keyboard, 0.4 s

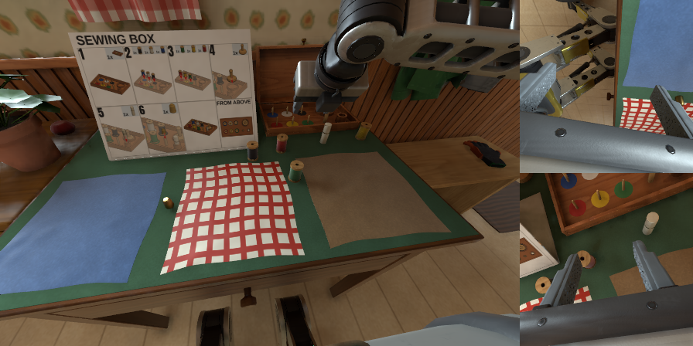R 118 181 382, 1 76 64, 100 0 -1, 60. L -352 213 23, 37 93 -3, 10 0 100, 110. Base. Head -8 46. Camera 1108, 0 72 69, 100 0 0

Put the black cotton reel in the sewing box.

R> a5 f1 s1
